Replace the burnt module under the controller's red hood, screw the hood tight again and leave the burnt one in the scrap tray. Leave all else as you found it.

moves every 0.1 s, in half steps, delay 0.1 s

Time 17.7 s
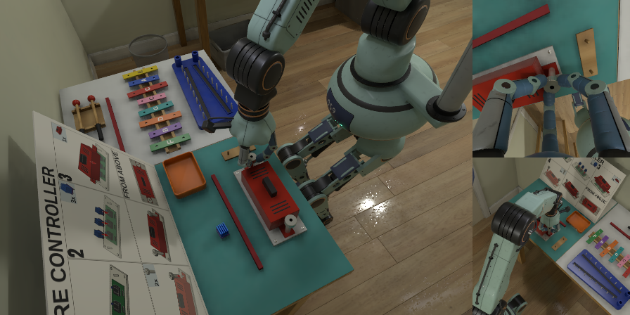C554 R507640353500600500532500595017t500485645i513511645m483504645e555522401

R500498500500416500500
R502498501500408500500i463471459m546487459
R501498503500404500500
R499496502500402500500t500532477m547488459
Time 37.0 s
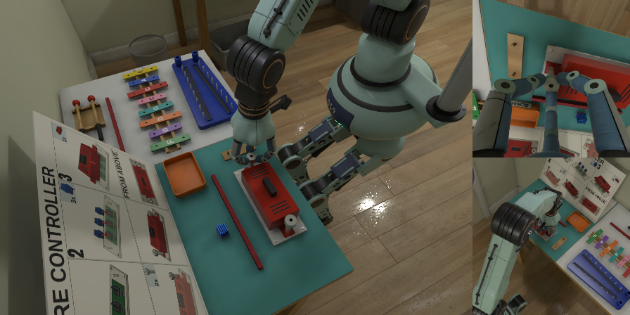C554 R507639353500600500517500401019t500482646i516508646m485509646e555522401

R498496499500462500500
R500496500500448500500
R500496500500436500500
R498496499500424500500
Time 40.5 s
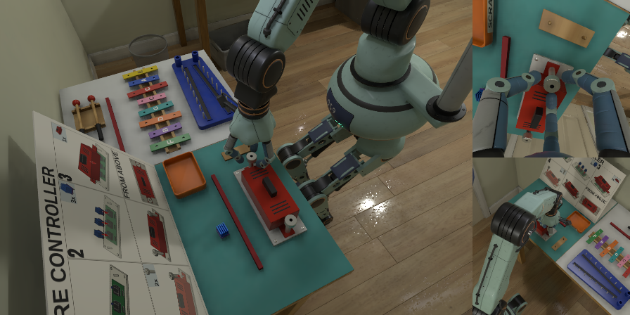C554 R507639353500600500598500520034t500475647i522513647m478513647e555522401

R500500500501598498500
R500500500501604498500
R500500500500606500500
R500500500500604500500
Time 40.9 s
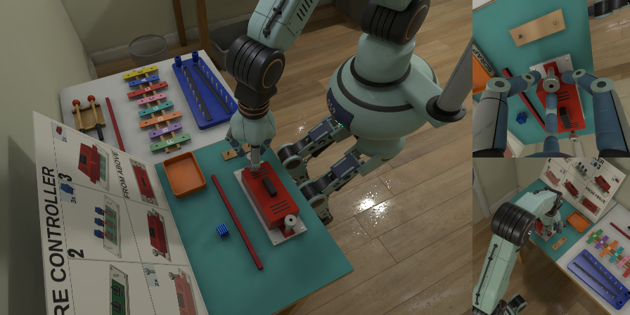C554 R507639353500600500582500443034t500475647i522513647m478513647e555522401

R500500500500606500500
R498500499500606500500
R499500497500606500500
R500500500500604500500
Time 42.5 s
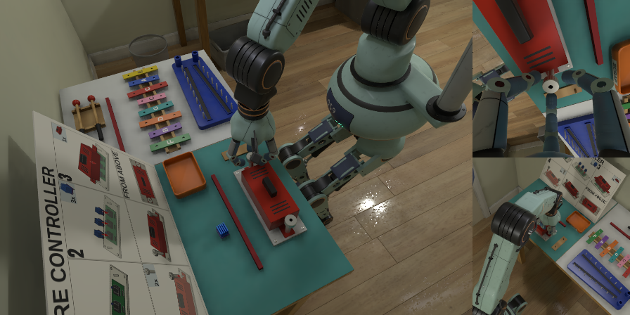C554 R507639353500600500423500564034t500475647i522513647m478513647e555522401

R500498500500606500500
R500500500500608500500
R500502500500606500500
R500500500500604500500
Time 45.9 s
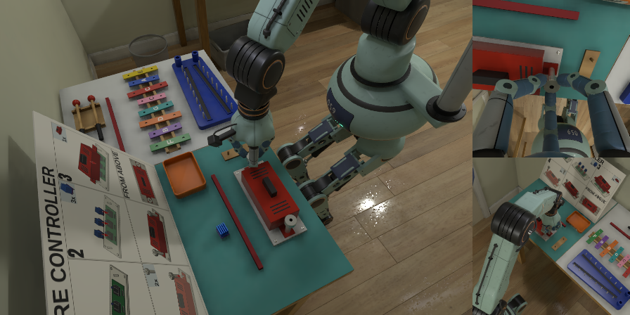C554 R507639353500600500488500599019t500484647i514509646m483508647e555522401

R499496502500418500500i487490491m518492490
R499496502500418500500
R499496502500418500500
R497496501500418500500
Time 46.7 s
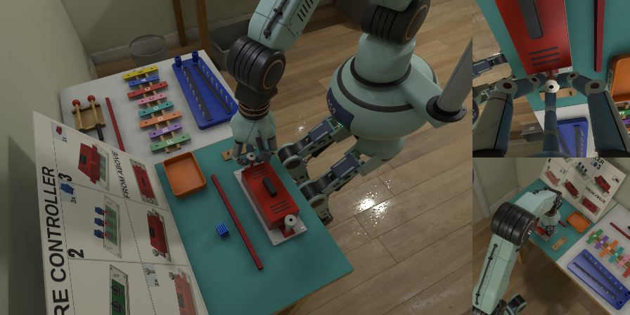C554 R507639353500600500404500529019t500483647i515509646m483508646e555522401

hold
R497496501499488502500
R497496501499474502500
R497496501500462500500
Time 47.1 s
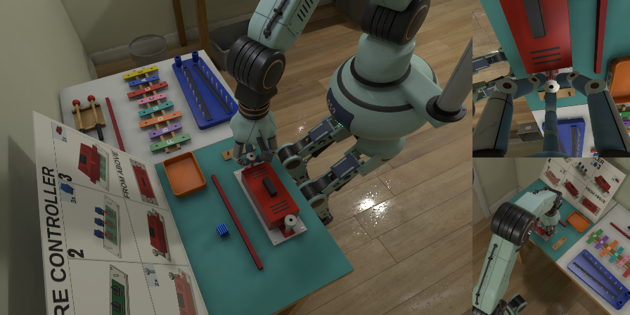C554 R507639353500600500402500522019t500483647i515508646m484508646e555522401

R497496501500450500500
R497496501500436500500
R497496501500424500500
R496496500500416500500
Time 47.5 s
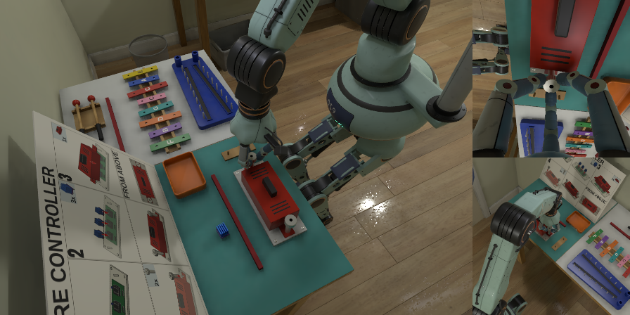C554 R507639353500600500401500487019t500483647i516508646m484509646e555522401

R497496501500412500500
R498496499500410500500i485491492m516492492
R498496499500410500500
R498496499499410502500
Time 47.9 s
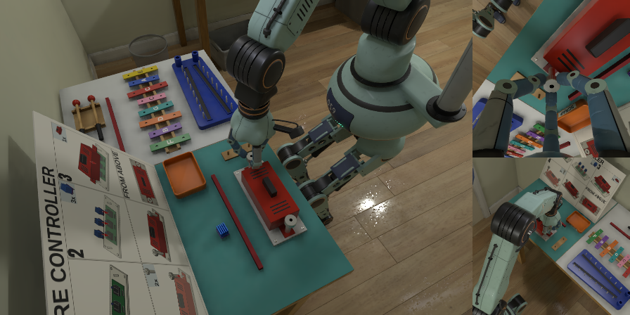C554 R507639353500600501436501424019t500483647i516508646m484509646e555522401

R498496499499410502500
R498496499500410500500
R499496497500418500500
R499498497500448500500
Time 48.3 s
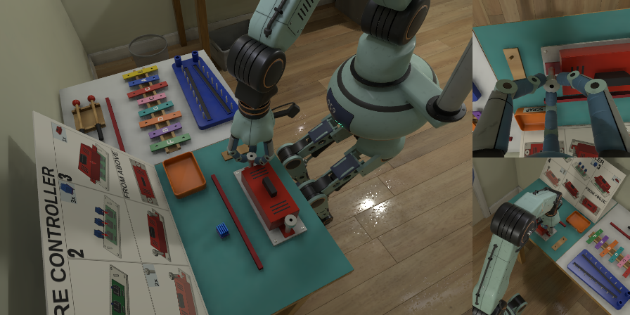C554 R507639353500600500498500400019t500483647i516508646m485509646e555522401

R498498499500482500500
hold
hold
R499496497500490500500
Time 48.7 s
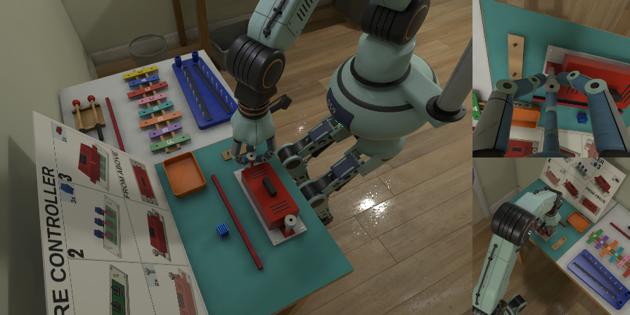C554 R507639353500600500513500401019t500483647i516508646m485509646e555522401

R499496497500476500500
R499496497500462500500
R499496497497450501500
R499496497497436501500
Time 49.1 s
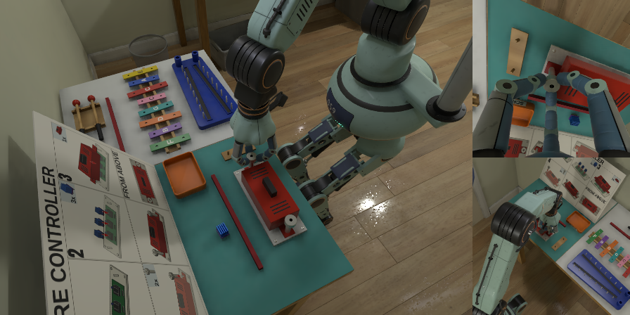C554 R507639353500600501530501405019t500483647i516508646m485509646e555522401

R499496497500422500500
R501496498500414500500
R500496500500412500500
R500496500500412500500
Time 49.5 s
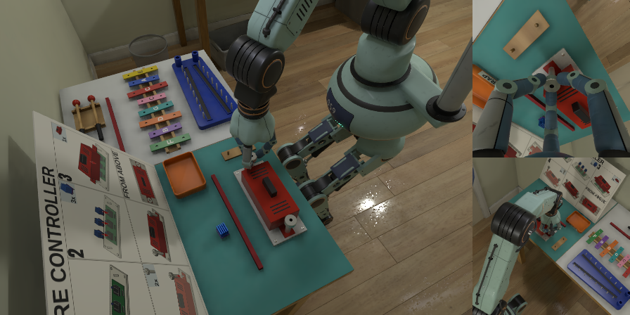C554 R507639353500600500582500442019t500483647i516508646m485509646e555522401

R501498498500412500500
R501498498500410500500
R500496500500410500500
R500498500500410500500
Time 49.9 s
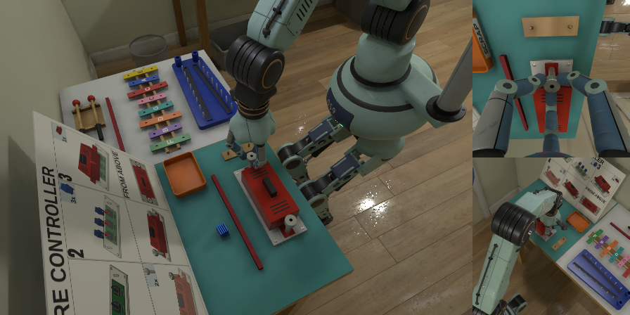C554 R507639353500600500600500497019t500484647i516508646m484509647e555522401

R500498500500416500500
R500498500500448500500
R500498500498482499500
Ri484491491m516490491
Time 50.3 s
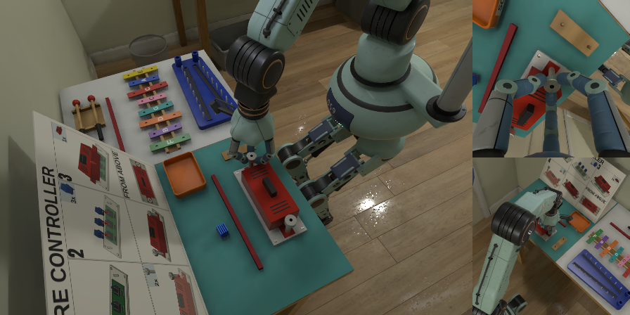C554 R507639353500600500586500552019t500484647i516509646m484509647e555522401

hold
Rt500510495i488493493m512493493
Rt500504498i496497498m504498498
Rt500499500i501500500m499501500
Rt500497500i503501500m498502500
Rt500495500i504502500m496502500
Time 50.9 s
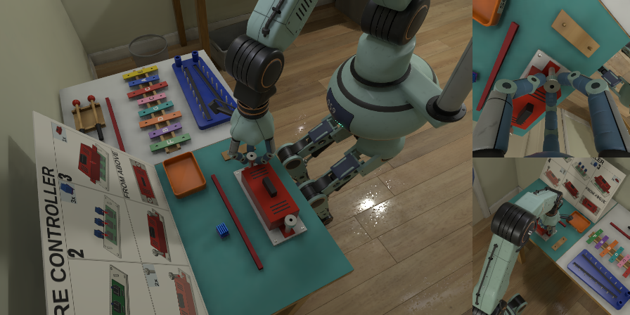C554 R507638353500600500586500552023t500482647i517510647m482510647e555522401

Rt500492500i506504500m495503500
Rt500494500i504503500m496502500
Rm498501500
hold
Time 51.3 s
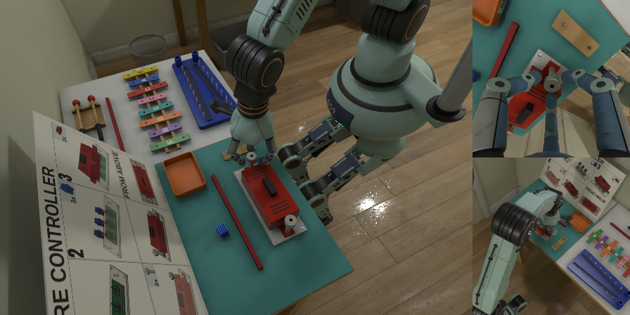C554 R507638353500600500586500552035t500475647i522513647m478513647e555522401

hold
R500502500500502500500i499500500
R500504500500512500500
R500502500502524501500
R500500500502538501500
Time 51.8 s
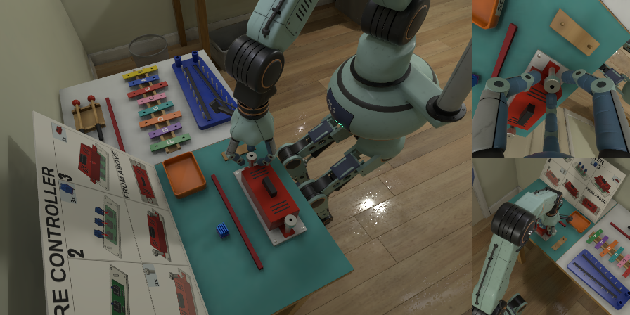C554 R507639353500600500590500544034t500475647i522513646m478513647e555522401

R501500498500550500500
R500500500500566500500
R500500500500578500500
R500500500500590500500
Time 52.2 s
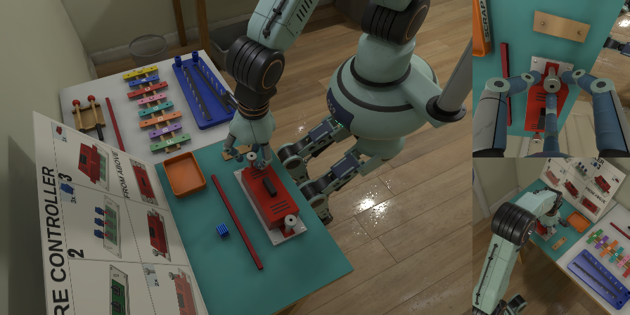C554 R507639353500600500600500497034t500475647i521513646m478513647e555522401

R500500500500602500500
R500500500500606500500
R500500500500606500500
R500500500500606500500
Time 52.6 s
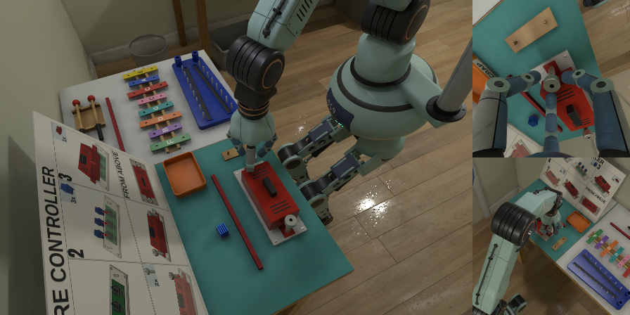C554 R507639352500600500569500427034t500475647i521513646m478513647e555522401

R500500500500606500500
R500500500500606500500
R500500500500606500500
R500500500500606500500
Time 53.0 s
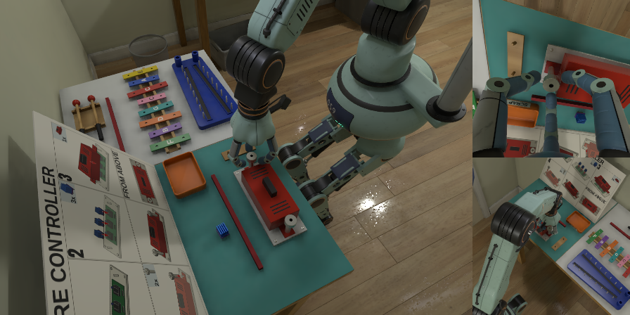C554 R507639352500600500495500400034t500475647i521513646m478513647e555522401

R500500500500606500500
R500500500500606500500
R500500500500608500500
R499500502500606500500
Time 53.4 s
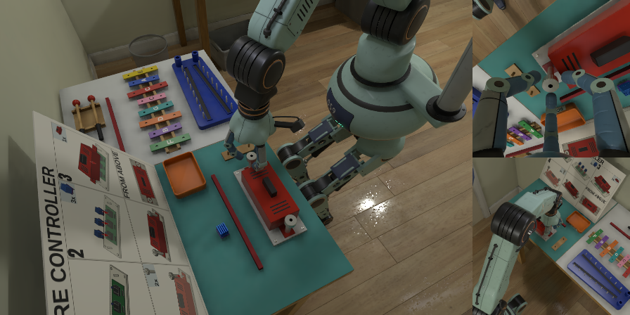C554 R507639352500600500431500427034t500475647i521513646m478513647e555522401

R499500502500604500500
R500500500500606500500
R500500500500606500500
R500500500500608500500
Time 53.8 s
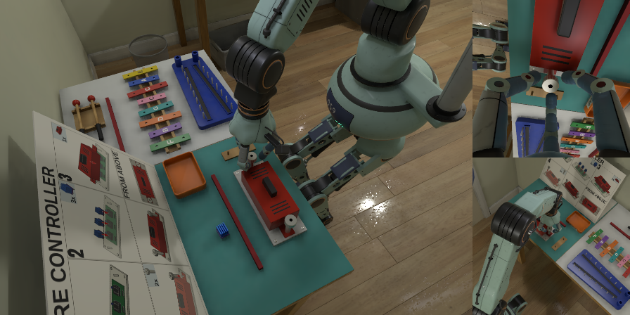C554 R507639353500600501400500498034t500475647i521513646m478513647e555522401

R500500500500608500500
R500500500499606502500
R500500500499604502500
R500498500500604500500
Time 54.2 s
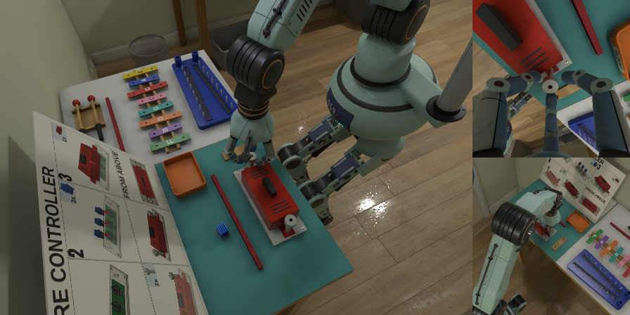C554 R507639353500600500430500571034t500475647i521513646m478513647e555522401

R500498500500606500500
R500500500500606500500
R500502500500606500500
R500502500500606500500
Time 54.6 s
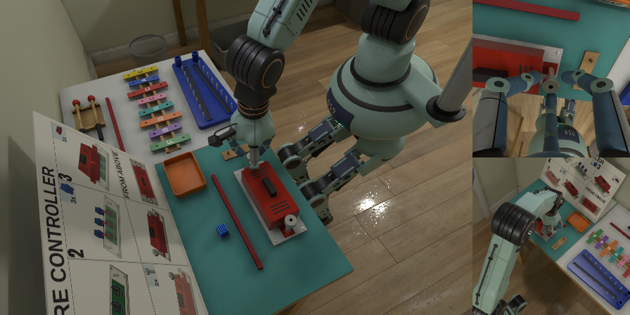C554 R507639353500600500503500600034t500475647i521513646m478513647e555522401

R501500498500598500500
R503500499500562500500
R500500500500522500500
R500500500
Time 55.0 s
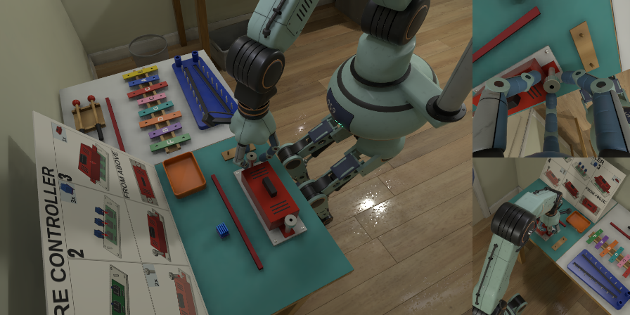C554 R507639353500600500557500582034t500475647i521513646m478513647e555522401

hold
Rt500505500i496497500m505497500
hold
Rt500505500i496497500m505497500
Rt500505500i496497500m505497500
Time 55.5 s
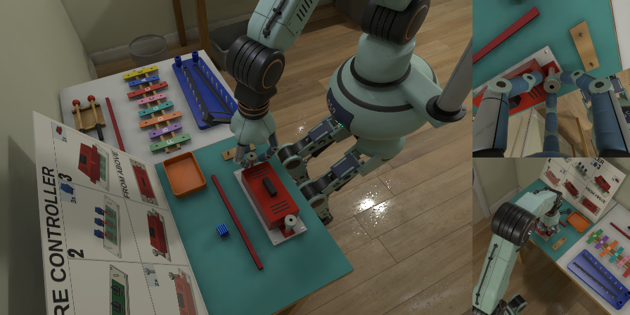C554 R507639353500600500557500582026t500479647i518511647m482510647e555522401

Rt500505500i496498500m505497500
Rt500505500i499500500m501500499
Rt500503498i495498498m506497497
Rt500508496i489494494m512493493
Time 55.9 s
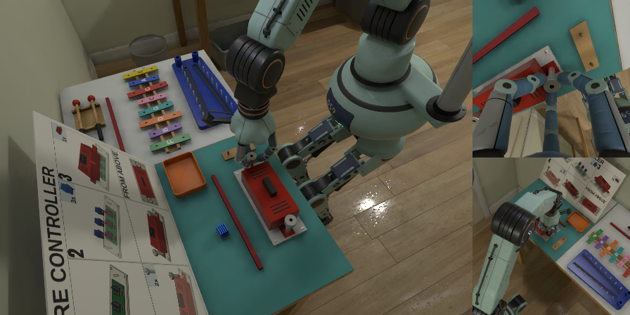C554 R507639353500600500557500582021t500483647i516509647m484509647e555522401

Rt500512493i483490490m518489490
Rm518489490
Rt500512494m518490490
Ri483491491
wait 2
R499496502
R499494502500498500500
R499494502500488500500
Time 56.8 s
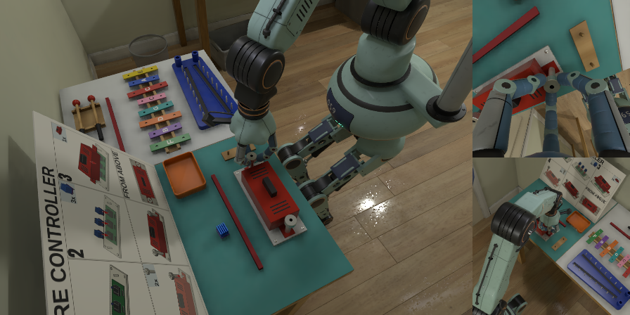C554 R507639353500600500557500582019t500483646i516509646m484509647e555522401

R499494502499476502500
R500494500499462502500
R500494500500448500500
R498494499500434500500
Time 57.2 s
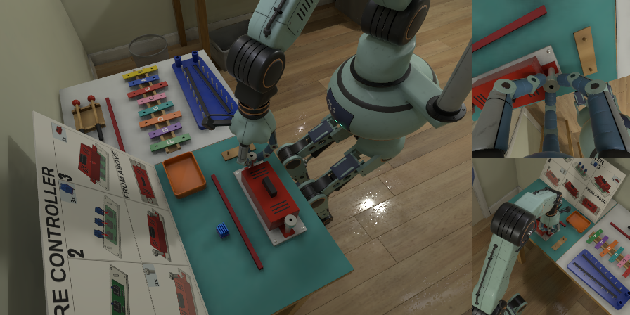C554 R507639353500600500537500593019t500483646i515510646m484508647e555522401

R498494499500424500500i486490491m519493490
R500496500500416500500
R500496500500410500500
R500494500500408500500
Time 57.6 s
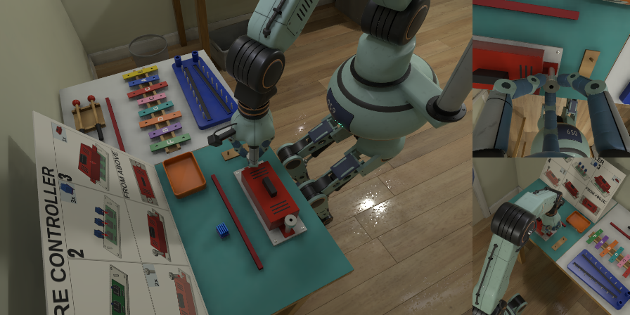C554 R507639353500600500487500599019t500483646i514510646m484508647e555522401

R498496499500408500500
R498496499500408500500
R498496499500414500500
R498496499500446500500
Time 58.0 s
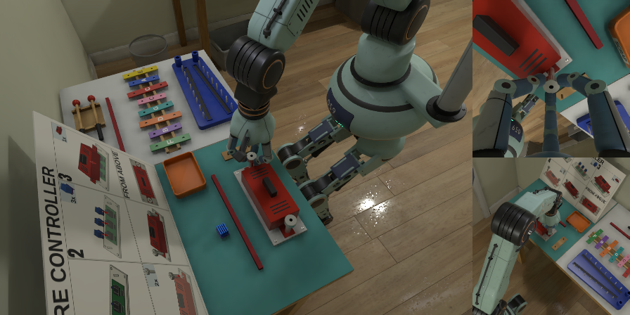C554 R507639353500600501421500561019t500483646i514509646m484508647e555522401

hold
Ri487489492m520493490
hold
R498496499497498501500
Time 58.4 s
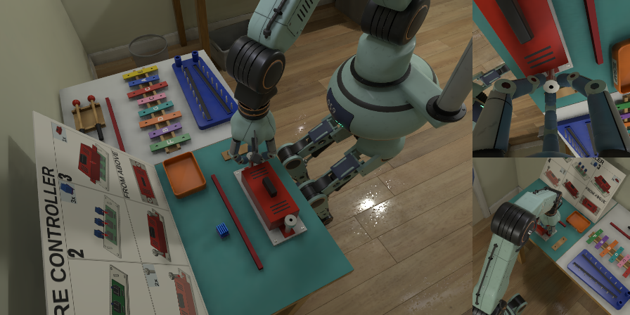C554 R507639353500600501412500548019t500483646i515509646m484508647e555522401

R498496499497488501500
R498496499500478500500
R498496499500464500500
R498494499500450500500
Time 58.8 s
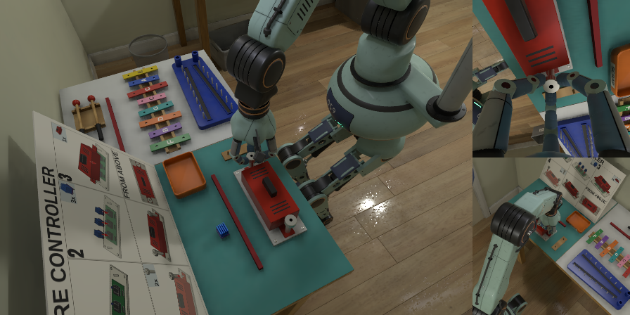C554 R507639353500600500408500539019t500483646i515508646m484508647e555522401

R498494499500434500500
R498496499500422500500
R498496499500416500500
R498496499500410500500
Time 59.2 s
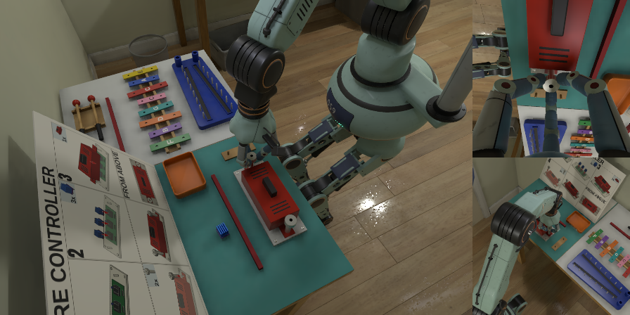C554 R507639353500600500400500492019t500482646i516508646m485508647e555522401

R498496499500406500500
R498496499498406499500i485491492m517493491
R499496497498406499500
R501496498499406502500
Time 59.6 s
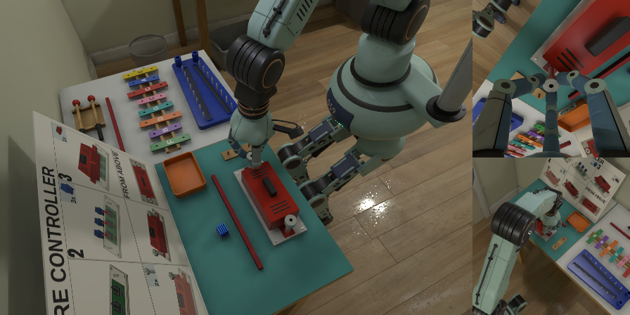C554 R507638353500600500435500424019t500482646i516508646m486509647e555522401

R499496497499408502500
R498496499500406500500i484492491
R498496499500406500500
R500496500500406500500
